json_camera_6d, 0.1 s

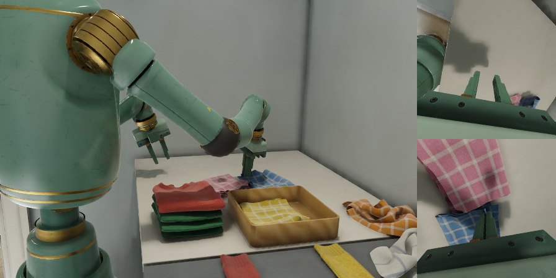R 121 104 1198, -8 92 39, -44 -38 82, 2. L -158 62 1263, 29 86 41, 90 -39 20, 30. Base. Camera 1222, 1 -97 -24
{"right": {"position": [0.121, 0.104, 1.198], "rotation": [-0.897, 0.104, -0.430, -0.435, -0.382, 0.815], "gripper": 0.002}, "left": {"position": [-0.158, 0.062, 1.263], "rotation": [-0.336, -0.312, 0.889, 0.897, -0.394, 0.200], "gripper": 0.030}, "base": [0.000, 0.000, 0.000]}

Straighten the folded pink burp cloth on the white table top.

{"right": {"position": [0.120, 0.103, 1.200], "rotation": [-0.896, 0.105, -0.431, -0.436, -0.381, 0.815], "gripper": 0.000}, "left": {"position": [-0.158, 0.062, 1.263], "rotation": [-0.336, -0.312, 0.889, 0.897, -0.394, 0.200], "gripper": 0.030}, "base": [0.000, 0.000, 0.000]}
